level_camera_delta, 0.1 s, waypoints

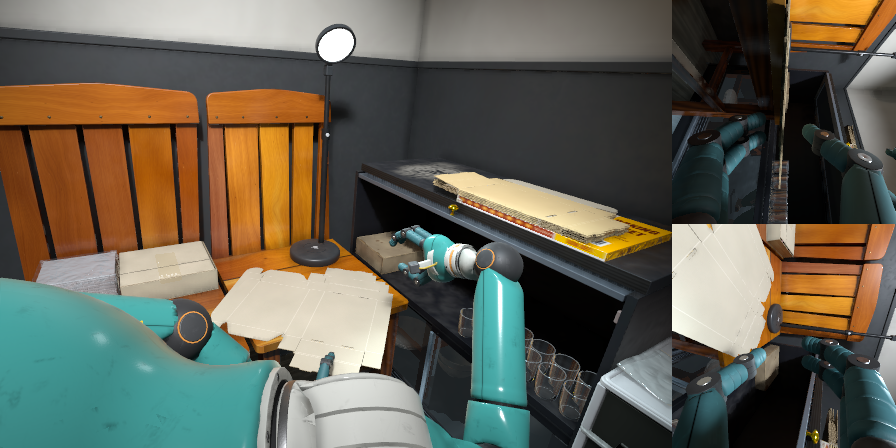R 158 350 719, -49 35 80, -25 -94 25, 39, tips 0 -29 146, 12 27 147, -12 27 146. L 18 598 644, 23 -1 97, -1 -100 -1, 40, tips 0 29 145, 12 -28 147, -12 -28 147. Base. Camera 626, 2 37 93, 100 -5 0

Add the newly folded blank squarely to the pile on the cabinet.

R500499499500501501506t500497500i500503500m500503500 L501501501500500500489t500495500i500504500m500506500 B500500500
